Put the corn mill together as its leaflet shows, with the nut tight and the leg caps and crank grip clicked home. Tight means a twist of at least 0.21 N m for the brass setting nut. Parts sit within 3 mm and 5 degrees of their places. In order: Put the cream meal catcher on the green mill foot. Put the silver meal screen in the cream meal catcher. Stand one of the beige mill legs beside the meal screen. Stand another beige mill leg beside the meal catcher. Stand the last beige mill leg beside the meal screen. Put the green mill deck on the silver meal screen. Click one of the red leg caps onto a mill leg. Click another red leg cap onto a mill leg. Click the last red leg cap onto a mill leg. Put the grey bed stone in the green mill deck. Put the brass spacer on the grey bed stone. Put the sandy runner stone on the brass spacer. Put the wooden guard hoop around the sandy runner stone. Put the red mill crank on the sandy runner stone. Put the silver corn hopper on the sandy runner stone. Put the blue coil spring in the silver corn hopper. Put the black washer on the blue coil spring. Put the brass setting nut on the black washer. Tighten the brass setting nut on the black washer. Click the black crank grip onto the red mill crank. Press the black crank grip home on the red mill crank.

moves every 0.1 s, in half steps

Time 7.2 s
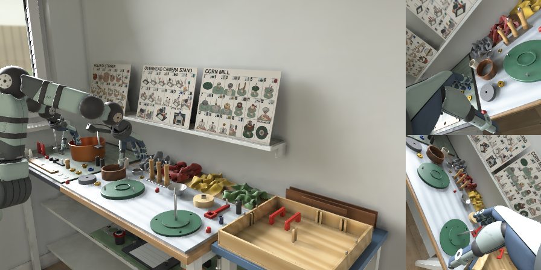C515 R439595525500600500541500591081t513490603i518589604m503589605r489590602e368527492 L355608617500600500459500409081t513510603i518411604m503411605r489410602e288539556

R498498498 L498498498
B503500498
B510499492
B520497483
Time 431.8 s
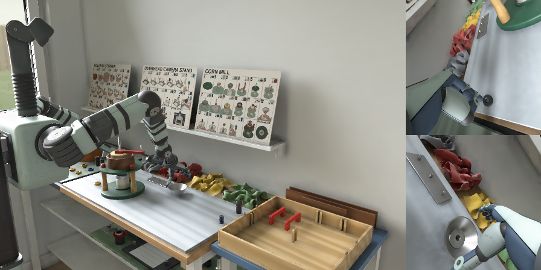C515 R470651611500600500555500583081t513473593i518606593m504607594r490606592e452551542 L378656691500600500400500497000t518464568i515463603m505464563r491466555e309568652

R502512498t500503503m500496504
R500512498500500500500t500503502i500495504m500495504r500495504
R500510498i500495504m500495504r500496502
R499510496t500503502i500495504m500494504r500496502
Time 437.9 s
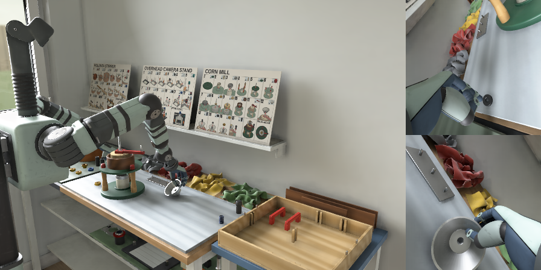C515 R470654611500600500555500583000t515541600i517550604m502547605r490559601e452553543 L377656691500600500400500497000t518464568i515463603m505464563r491466555e309568652

R499492496t502517490m502490496r500497500
R500490498
R500490498t501519489r500497500
R500490498
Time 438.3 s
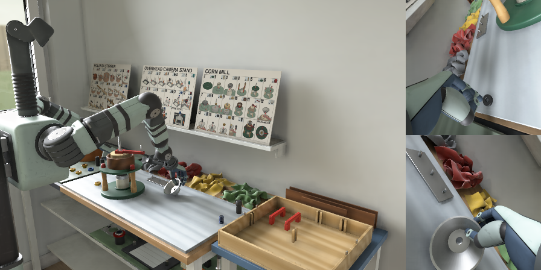C515 R470653611500600500555500583000t516540601i518550604m504546605r490556601e452552542 L377656691500600500400500497000t518464568i515463603m505464563r491466555e309568652

Ri498486494r500497500
R499496496
hold
Rr500497499
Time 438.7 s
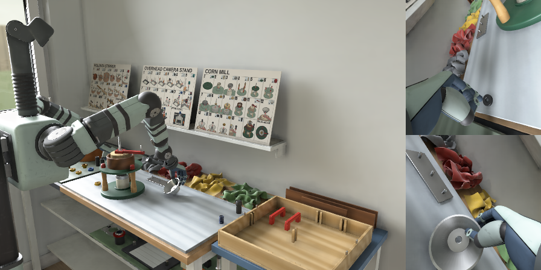C515 R470652611500600500555500583000t516541601i516550604m504545605r490553601e452552542 L377656691500600500400500497000t518464568i515463603m505464563r491466555e309568652

hold
R500494498
R500490498
R498484498
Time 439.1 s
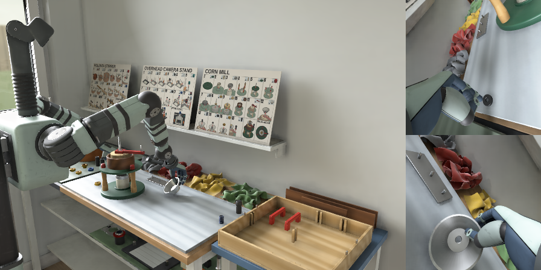C515 R470652611500600500555500583000t516541601i516550604m504545605r490550601e452551542 L378656691500600500400500497000t518464568i515463603m505464563r491466555e309568652

R500484498498498502500
R502488500494496511500
R502494500489492520500
R502498498487490522500
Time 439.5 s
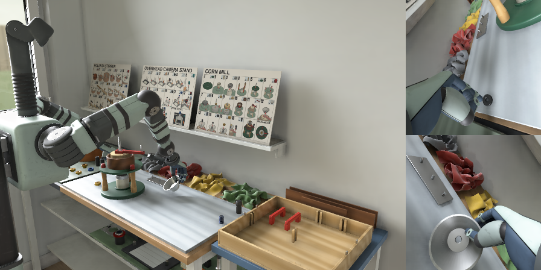C515 R470650612493600496552507585000t516541601i516550604m504545605r490550601e452550541 L377656691500600500400500497000t518464568i515463603m505464563r491466555e309568652

R502500498487490522500
R502500498487490522500
R502500500487490522500
R502500500487490522500t499519489m500491495
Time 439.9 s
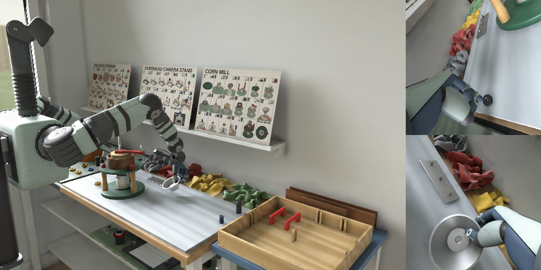C515 R470650612478596486544523587000t516541601i516550604m504545605r490550601e453554542 L378656691500600500400500497000t518464568i515463603m505464563r491466555e309568652

R502502500485490523500
R502502500485490523500
R502502500487490522500
R502502498487490522500
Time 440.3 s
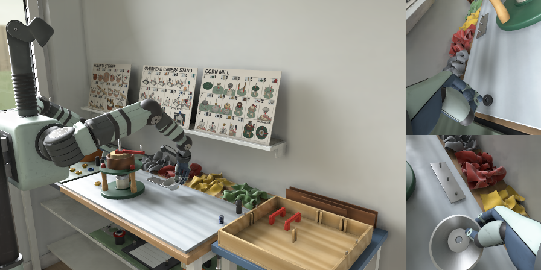C515 R470650612464590474532538587000t515541601i516550605m502545605r490550601e452560547 L378656691500600500400500497000t518464568i515463603m505464563r491466555e309568652

R502502498487492522500
R500500500489492518500
R498500500490494516500
R498500498494494511500
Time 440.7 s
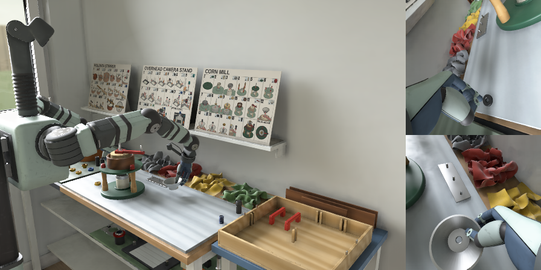C515 R470651612454581465521549585000t515541601i516550605m502545605r490550601e450569552 L378656691500600500400500497000t518464568i515463603m505464563r491466555e309568652

R499500496495496509500
hold
hold
hold
hold
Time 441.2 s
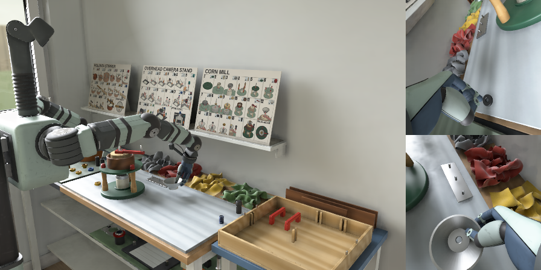C515 R470651612451579462518551584000t515541601i516550605m502545605r490550601e449572553 L377656691500600500400500497000t518464568i515463603m505464563r491466555e309568652

R497496496
R497486494
R497476494t498518489
R495462493500500502500
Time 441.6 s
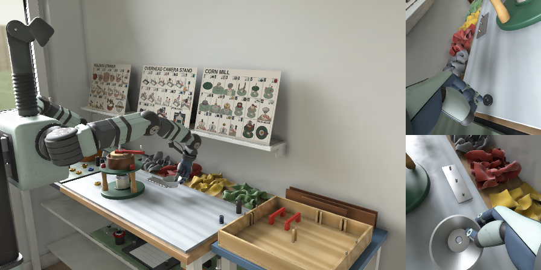C515 R469648612451579462518551584000t515541601i516550605m502545605r490550601e449570553 L378656691500600500400500497000t518464568i515463603m505464563r491466555e309568652

R491450493
R489438494502500502500
R487428494503500504500
R489422492503500504500
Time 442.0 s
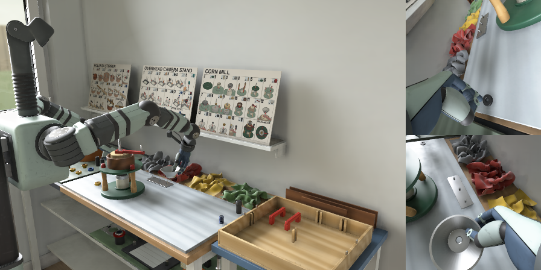C515 R467635612450578463517550585000t514541601i516550605m502545605r490550601e450560550 L377656691500600500400500497000t518464568i515463603m505464563r491466555e309568652

R489418492503500504500
R489418492e491466485
R489418494501500504500e488470488
R485420494501500504500e488468490
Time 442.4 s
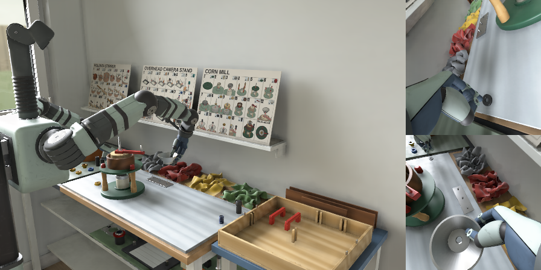C515 R465618611448578464516550585000t514541601i516550605m502545605r490550601e448551546 L377656691500600500400500497000t518464568i515463603m505464563r491466555e309569652

R479420497
R468428501502498502500
R458434505
R449440508500496502500
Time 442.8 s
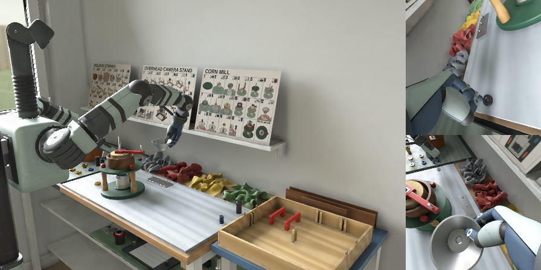C515 R458604612448578465515549586000t514541601i516550605m502545605r490550601e445542543 L378656691500600500400500497000t518464568i515463603m505464563r491466555e309569652

R443446511
R439452514500496502500
R436454517500496500500
R434462517500496500500
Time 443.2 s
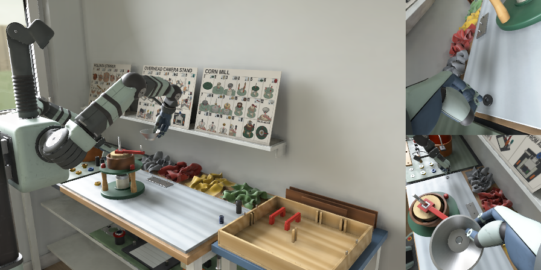C515 R445594616449577463512549586000t514541601i516550605m502545605r490550601e440536543 L377656691500600500400500497000t518464568i515463603m505464563r491466555e309569652

R430468520500496500500
R430474520
R429480522500498502500
R426486520500496502500
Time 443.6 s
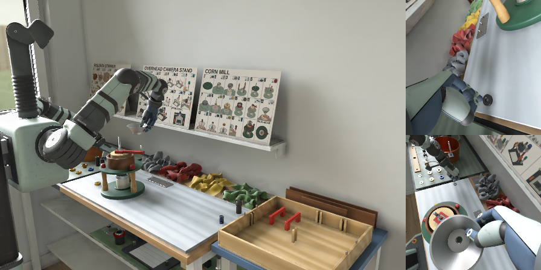C515 R431589621449577462510549586000t514541601i516550605m502545605r490550601e435532545 L377656691500600500400500497000t518464568i515463603m505464563r491466555e309569652

R424492521t497518489m502491495
R423498523500498500500
R425502522500498500500
R434504519
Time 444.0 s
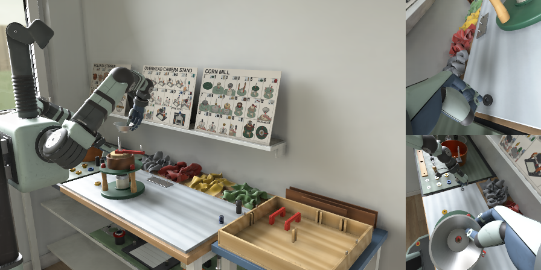C515 R415589626450577461508549587000t514541601i516550605m504546605r490550601e429531549 L377656691500600500400500497000t518464568i515463603m505464563r491466555e309569652

R449506512502498500500
R472514505
R489520498
R499516496
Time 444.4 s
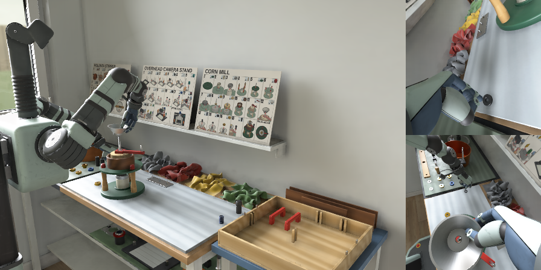C515 R410593628450577461508549587000t514541601i516550605m504546606r490550601e428532551 L377656691500600500400500497000t518464568i515463603m505464563r491466555e309569652

hold
hold
hold
hold
R501498496499500496500
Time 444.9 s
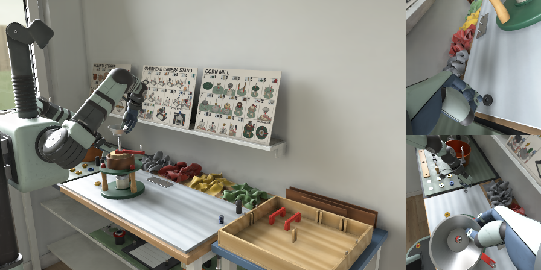C515 R410593628450577461508549587000t514541601i516550605m504546606r490550601e428532551 L377656691500600500400500497000t518464568i515463603m505464563r491466555e309569652

R504498497499500494500
R502498498499500492500
R499498496499500492500
R499500496498500490500
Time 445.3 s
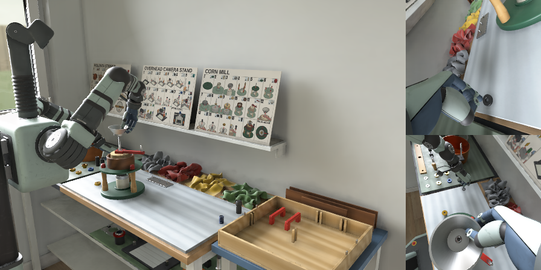C515 R410593628455580460511549586000t514541601i516550605m504546606r490550601e425531552 L377656691500600500400500497000t518464568i515463603m505464563r491466555e309569652

R501500496499500492500
Ri501486495m500489494
R501498496500500498500
hold
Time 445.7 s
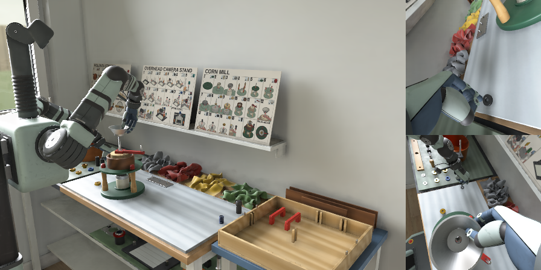C515 R411593628458581459512549586000t515541601i518550605m505546606r490550601e424530552 L377656691500600500400500497000t518464568i515463603m505464563r491466555e309569652

Ri500487495
hold
R499498494501500494500
R497500492502500489500i498489495
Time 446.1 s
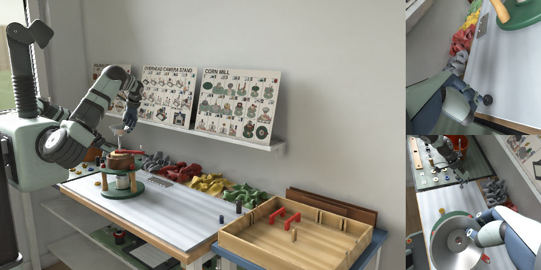C515 R411594628460582460514549586000t515541601i519550605m506546606r490550601e423530552 L378656691500600500400500497000t518464568i515463603m505464563r491466555e309569652

R497500494503500491500
R499502496
R501504496
R501506496
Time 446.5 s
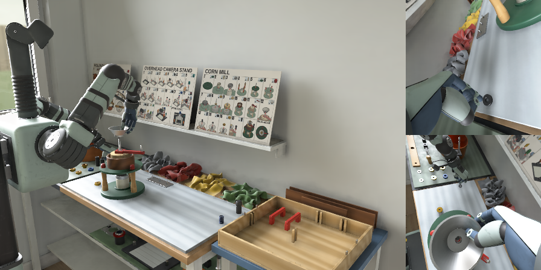C515 R410594628462584460515548587000t514541601i517550605m506546606r490550601e422529552 L377656691500600500400500497000t518464568i515463603m505464563r491466555e309569652

R501506496t498518489i500488495m499488493
R499506496
R499506496
R499506496i499489496m497486492
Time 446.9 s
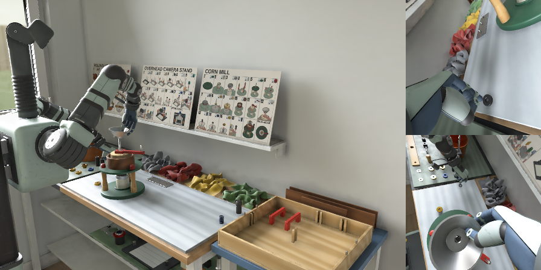C515 R410596628462584460515548587000t515541601i519550605m508547606r490550601e422529552 L377656691500600500400500497000t518464568i515463603m505464563r491466555e309569652

R499508496
R499508496
R499508496t500518489m502489493
R499508496
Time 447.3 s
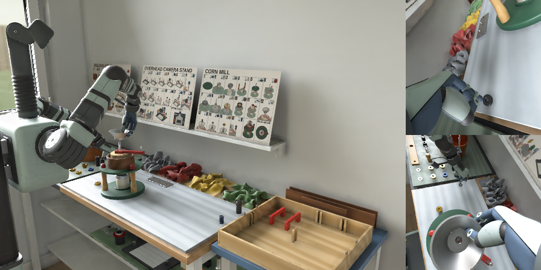C515 R410598628462584460515548587000t514541600i519551605m504546605r490550600e423530552 L377656691500600500400500497000t518464568i515463603m505464563r491466555e309569652

R499508496
R499508496
R499506496i498487495m498487493
R499506496
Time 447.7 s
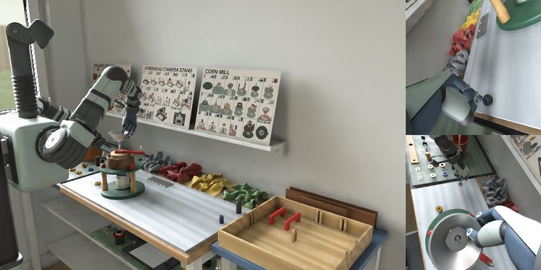C515 R410600628462584460515548587000t515542600i519551605m504545605r490550600e423531553 L378656691500600500400500497000t518464568i515463603m505464563r491466555e309569652

hold
Rt499517490m501490494
hold
hold
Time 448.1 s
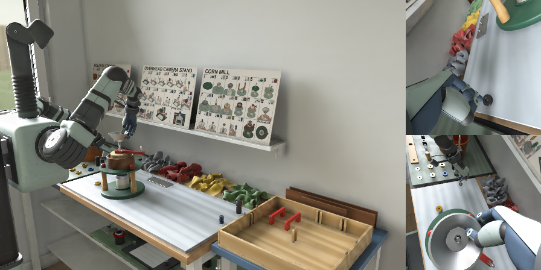C515 R410600628462584460515548587000t515542600i518551605m505545605r490550600e423531553 L377656691500600500400500497000t518464568i515463603m505464563r491466555e309569652

R501498496
R503500495
hold
R501502496
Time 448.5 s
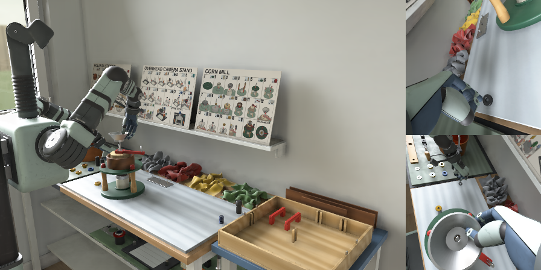C515 R411601628462584460515548587000t515542600i518551605m505545605r490550600e423531553 L377656691500600500400500497000t518464568i515463603m505464563r491466555e309569652

R499502496
R499504496
hold
R499502496
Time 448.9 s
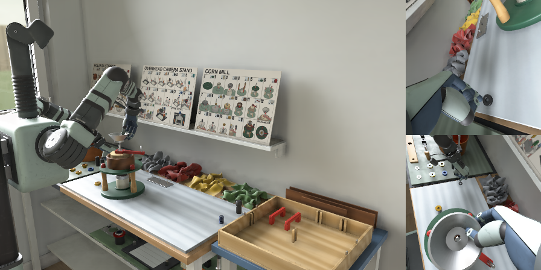C515 R411601628462584460515548587000t515542600i518551605m505545605r490550600e424531553 L377656691500600500400500497000t518464568i515463603m505464563r491466555e309569652

R499502494
R499504494
R501504496
R499506496
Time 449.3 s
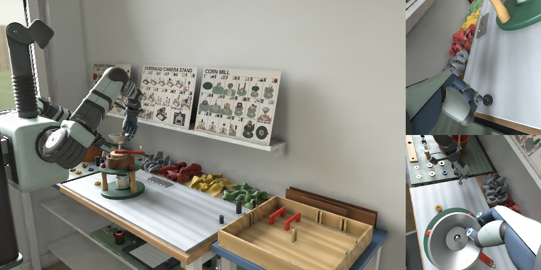C515 R411603628462584460515548587000t516542600i518551605m505545605r490550600e424531553 L378656691500600500400500497000t518464568i515463603m505464563r491466555e309569652

R499506496
R499508496
R499508496
R499508496
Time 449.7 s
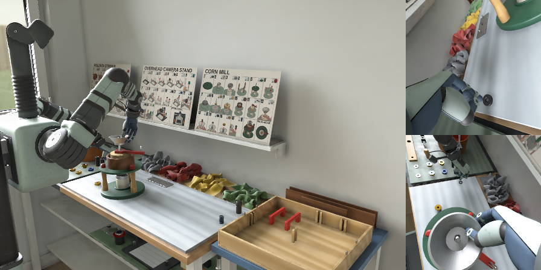C515 R411604628462584460515548587000t515542600i518551605m505545605r490550600e424532553 L377656691500600500400500497000t518464568i515463603m505464563r491466555e309569652

R499506496
R499508496e506514509
R499508496t499517490i499486494m499489493
R499508496
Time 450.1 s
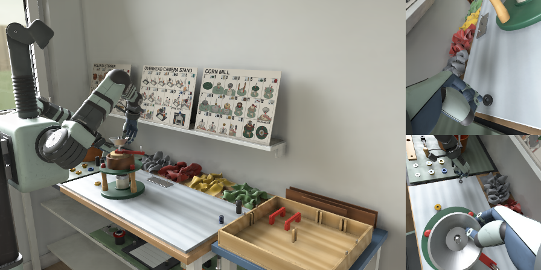C515 R411606628462584460515548587000t516542600i518551605m506545605r490550600e425533554 L378656691500600500400500497000t518464568i515463603m505464563r491466555e309569652

R499508496
R499496496m497487492
R497492496
hold
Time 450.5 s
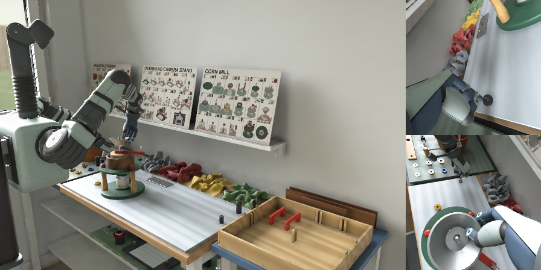C515 R411606628462584460515548587000t516541600i518551605m507545605r490550600e425533554 L378656691500600500400500497000t518464568i515463603m505464563r491466555e309569652

hold
hold
hold
R499498496502500502500
R501496494512500502500
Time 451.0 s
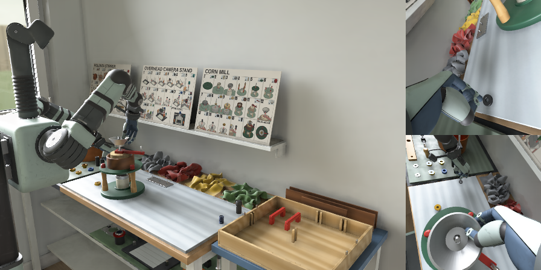C515 R411606628462584461514547587000t516541600i518551605m507545605r490550600e425533554 L377656691500600500400500497000t518464568i515463603m505464563r491466555e309569652

R503496493519500503500
R503496493514500502500
hold
R500500498
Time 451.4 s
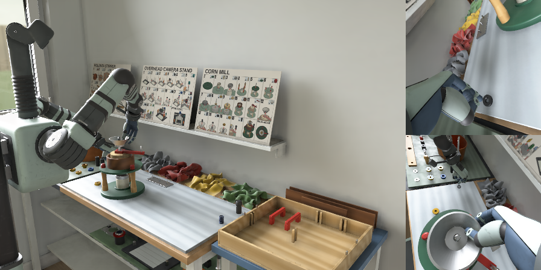C515 R411606627461587468514539591000t516541600i518551605m507545605r490550600e429532550 L378656691500600500400500497000t518464568i515463603m505464563r491466555e309569652

hold
R499502496
R501504496
R501506496
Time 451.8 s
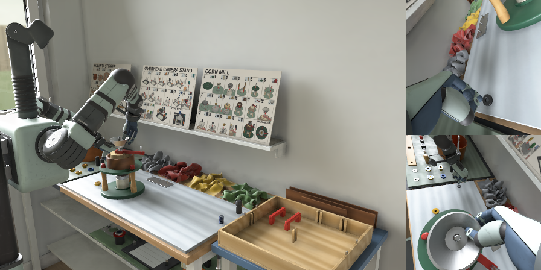C515 R411607628461586468514540591000t516541600i518551605m507545605r490550600e430533550 L377656691500600500400500497000t518464568i515463603m505464563r491466555e309569652

R499506496
R499506496
R499506496
R499506496
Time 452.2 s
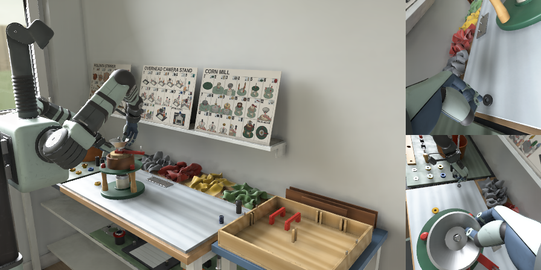C515 R411609628461586468514540591000t516541600i518551605m507545605r490550600e430533550 L377656691500600500400500497000t518464568i515463603m505464563r491466555e309569652

R499506496
R499504496
R499504496
R499504496
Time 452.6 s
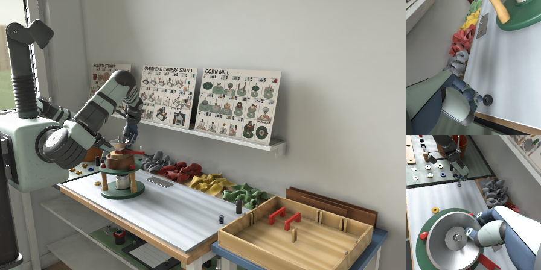C515 R411610627461586468514540591000t516541600i518551605m507545605r490550600e430534551 L377656691500600500400500497000t518464568i515463603m505464563r491466555e309569652

R499504496
R502502498
R502502498
R499500496
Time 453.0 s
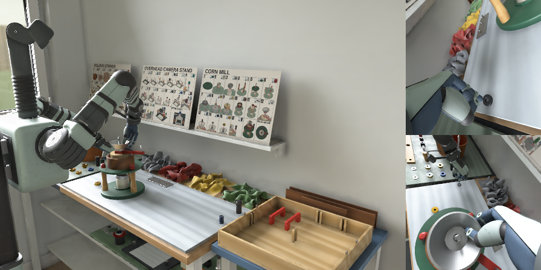C515 R411611628461586468514540591000t516541600i518551605m507545605r490550600e430534551 L377656691500600500400500497000t518464568i515463603m505464563r491466555e309569652

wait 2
Rt498515491i499488495
Rt499507496i500495498m498495497
Rt500499500i500501500m500501500
R501500496r500501500
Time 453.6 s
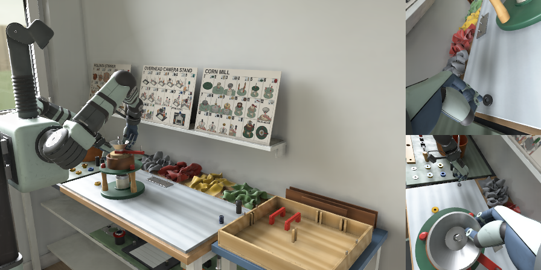C515 R411611627461586468514540591000t517540600i518552605m506546605r490550600e430534551 L377656691500600500400500497000t518464568i515463603m505464563r491466555e309569652

Rt500499500m501501500
Rt499499500i500501500m501501500r500502500
Rt499498501i500502500m501502500r500503500
Rt499496501i500504500m501504500r500504500
Ri500502500r500502500
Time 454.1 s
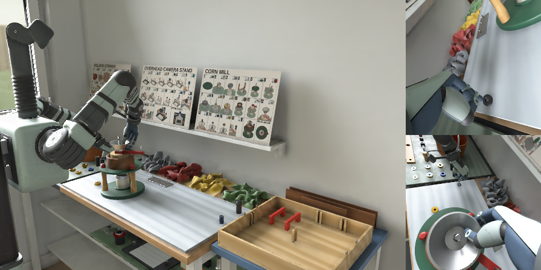C515 R411611627461586468514540591000t517538601i518554605m507548605r490553600e430534551 L377656691500600500400500497000t518464568i515463603m505464563r491466555e309569652

Rt499496500i499500500r500499500
Ri500498500
R500500498i500497500m501500500r500497500
Rt499500500
R500498500t500501500r500498500
